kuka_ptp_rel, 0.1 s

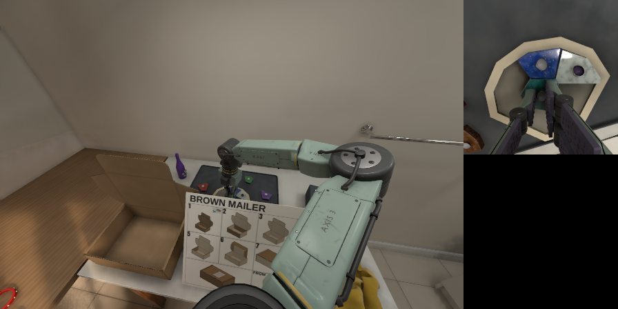R joints 45 109 -104 111 -77 71 88, 690 65 788, 0 0 -100, -45 -89 0, 12. Torso joints 617. Base. Camera 242 9 1360, 79 8 -61, 11 -99 0

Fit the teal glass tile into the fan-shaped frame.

GRIP(9.8)
